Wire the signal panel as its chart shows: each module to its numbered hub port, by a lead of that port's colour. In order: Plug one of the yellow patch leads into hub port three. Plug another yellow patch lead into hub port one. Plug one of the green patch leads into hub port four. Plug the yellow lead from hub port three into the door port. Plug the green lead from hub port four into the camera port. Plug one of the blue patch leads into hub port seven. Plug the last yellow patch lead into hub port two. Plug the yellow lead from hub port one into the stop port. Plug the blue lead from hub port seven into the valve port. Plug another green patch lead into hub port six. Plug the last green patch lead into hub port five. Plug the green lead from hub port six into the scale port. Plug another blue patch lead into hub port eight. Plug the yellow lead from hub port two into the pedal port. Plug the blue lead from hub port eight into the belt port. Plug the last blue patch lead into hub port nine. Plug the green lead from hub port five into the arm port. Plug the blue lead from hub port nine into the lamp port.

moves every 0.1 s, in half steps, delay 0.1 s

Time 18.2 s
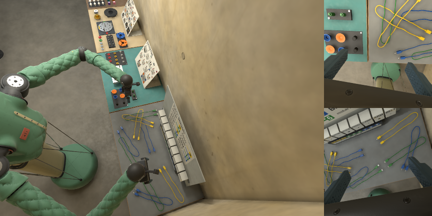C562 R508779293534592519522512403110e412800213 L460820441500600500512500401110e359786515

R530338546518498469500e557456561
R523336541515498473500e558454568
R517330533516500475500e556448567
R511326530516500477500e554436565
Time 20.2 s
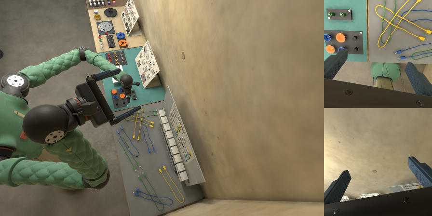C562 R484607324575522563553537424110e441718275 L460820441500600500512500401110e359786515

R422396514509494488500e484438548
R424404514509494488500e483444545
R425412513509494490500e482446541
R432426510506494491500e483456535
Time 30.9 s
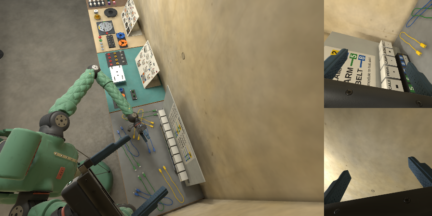C562 R500586268576500565560536429110e478708232 L504837354560515422478598503110e383802483

L479568561465446578500e477478509
L469572558467448574500
L462566555471450569500
L453568550474452564500
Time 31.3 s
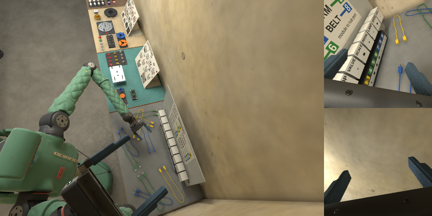C562 R500586268576500565560536429110e478708232 L500851367573536441436566461110e376797486

L450562545479454559500
L447558541483456553500
L446550536486460548500
L447544530488466540500
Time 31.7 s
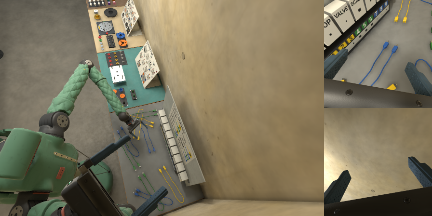C562 R500586268576500565560536429110e478708232 L491864377570558458434528430110e371792487

L451536525491470535500
L458528521493474529500
L465522516494480523500
L473516510498486516500
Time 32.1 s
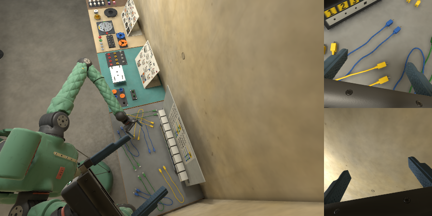C562 R500586268576500565560536429110e478708232 L481873383561572467448506415110e368789488

L480508505500492510500
L489502502499496506500
L496498499500498502500
hold
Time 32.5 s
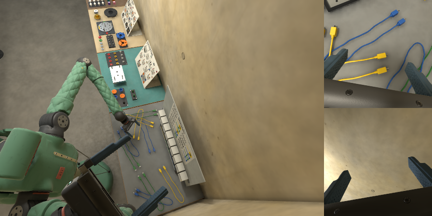C562 R500586268576500565560536429110e478708232 L477876384557576470454500411110e368788489

hold
L496498499
hold
L500498500500500500460
L510500509501498502460
L521504522503496505460
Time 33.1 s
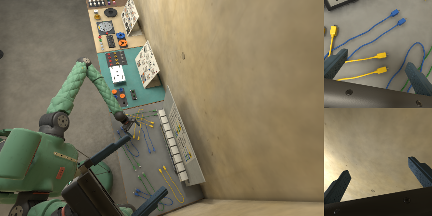C562 R500586268576500565560536429110e478708232 L477876385557577470454500411110e368788488

L538508538504494507460
L551510552504494507460
L561514560506492510469
L568516568507490512500
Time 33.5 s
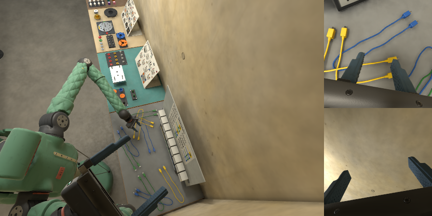C562 R500586268576500565560536429110e478708232 L485878392554580474457500410041e370789488

L570514569507490512500
L569518564505490512500
L560534541504492509500
L547544518503496505500
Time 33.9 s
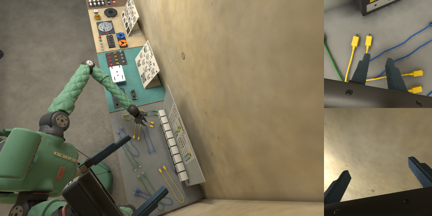C562 R500586268576500565560536429110e478708232 L499882407548585481464500407031e375794487

L533542502
L517528496
L505514495
hold
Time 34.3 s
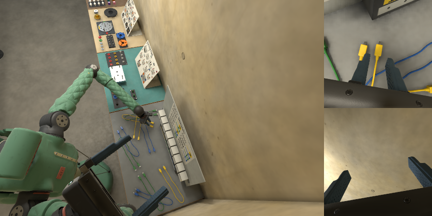C562 R501586268576500565560536429110e478708232 L507891409547587482465500406031e381802484

hold
hold
L499496498
hold
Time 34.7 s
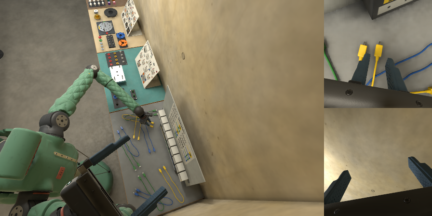C562 R500586268576500565560536429110e478708232 L507891409547587483465500406031e381803484

L499494496
L497492495
hold
hold
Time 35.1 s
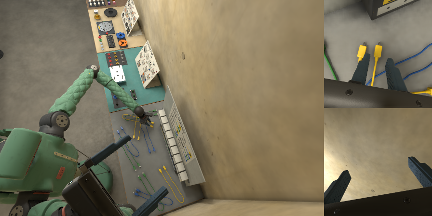C562 R500586268576500565560536429110e478708232 L508891409547587483465500406031e381803484

hold
hold
L507510496500496500493
L519522490500492500500
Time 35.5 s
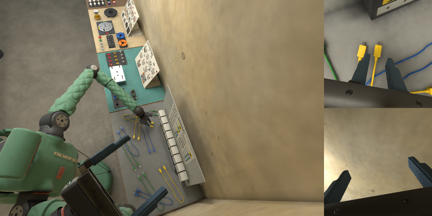C562 R500586268576500565560536429110e478708232 L507891409547587483465500406031e381803484

L524532487
L523536489502496500500
L519534490
L514524493500498498500e525526483
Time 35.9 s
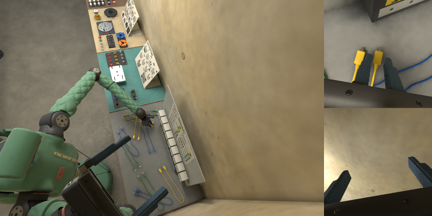C562 R500586268576500565560536429110e478708232 L512898407547587485469500405024e385810481

L505510495
L500502498
hold
L498496500500500500476
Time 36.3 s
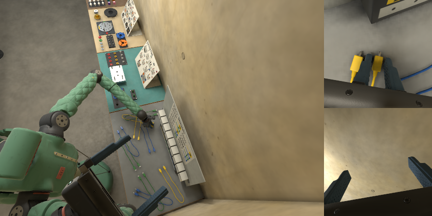C562 R500586268576500565560536429110e478708232 L514901406548587485470500405024e387812479

hold
hold
hold
hold
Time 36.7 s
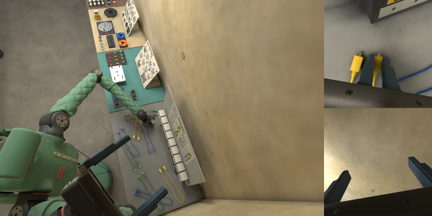C562 R500586268576500565560536429110e478708232 L514901407548587485470500405015e387812479

hold
L497494497
L490484500
L481470502
L472452504
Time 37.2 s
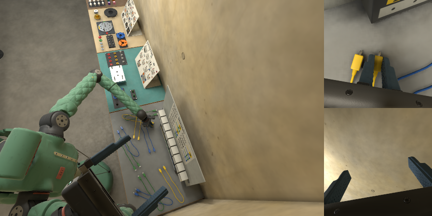C562 R500586268576500565560536429110e478708232 L513900407548587485470500405015e387811480

L468442505
L470446505500498500500
L479462503
L488480499
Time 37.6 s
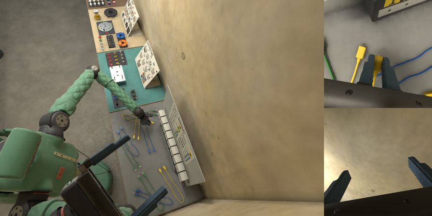C562 R500586268576500565560536429110e478708232 L508890408548586485471500404015e382804483

hold
hold
hold
L487490485500496500500
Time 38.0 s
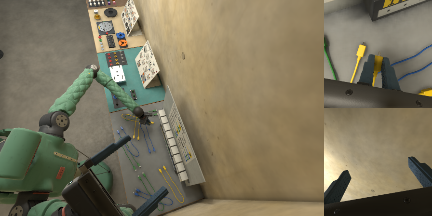C562 R501587268576500565560536429110e479708232 L507889408548587485471500404015e381802484

L475482469502492500500
L462476445502484500500
L456472426500476500500
L466474405500468500500
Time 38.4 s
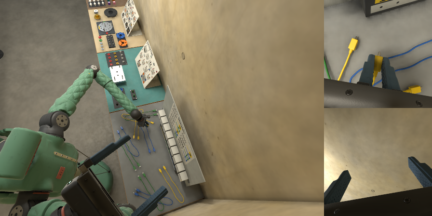C562 R500586268576500565560536429110e478708232 L502886400549587490479500402015e381803483

L487480394500462500500
L518490393500458500500e588612433
L547496402500456500500e603616416
L576500426502462500500e606600411
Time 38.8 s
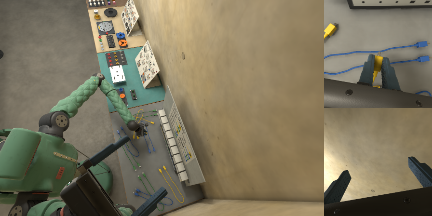C562 R500586267576500565560536429110e478708232 L502883380550587503506500400015e391819476

L595504449502468500500
L598512468500476500500
L594522480500482498500
L571538495500490498500
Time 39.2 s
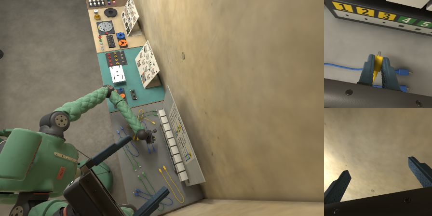C562 R501587268576500565560536429110e478708232 L521885370547587514527500404015e410836459

L549550504e527524467
L533538510
L528518511
L517504506
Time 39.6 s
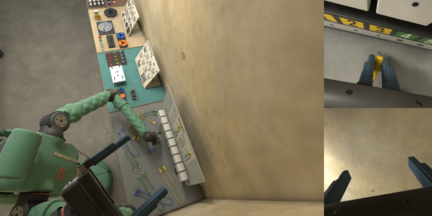C562 R500586268576500565560536429110e478708232 L532894371547587515530500405015e416841452

L506500499
hold
hold
hold
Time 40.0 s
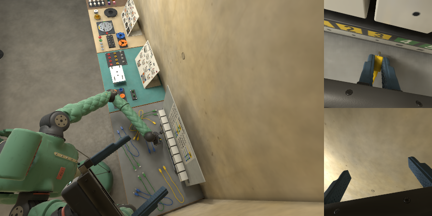C562 R500586268576500565560536429110e478708232 L534895372547587515530500405015e417841452

hold
hold
L496496501
hold
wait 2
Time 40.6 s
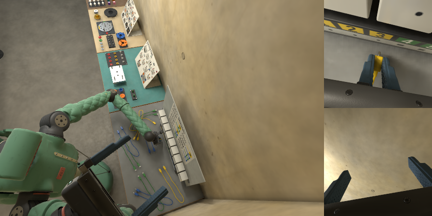C562 R500586268576500565560536429110e478708232 L533895372547587515530500405015e417841452

L507498504500500498500
L516498512501500496500
L519498513
L518498511
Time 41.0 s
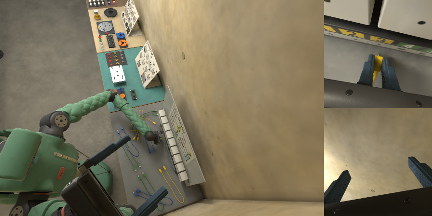C562 R500586268576500565560536429110e478708232 L536895374549586515530500405015e417841452

L515498506500500498500
L513496505
L508496502
hold
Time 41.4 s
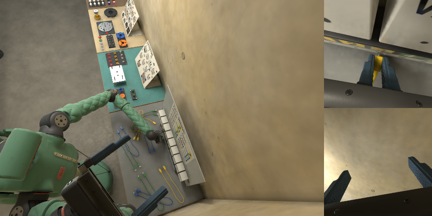C562 R500586268576500565560536429110e478708232 L539895376549586515530500405015e417841452

hold
hold
L502498499500500498515
L500498498500500498506
hold
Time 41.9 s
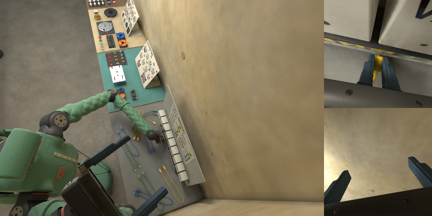C562 R500586268576500565560536429110e478708232 L539895376549586516530500405015e418841451

hold
L495496497
L489494495
L487494495
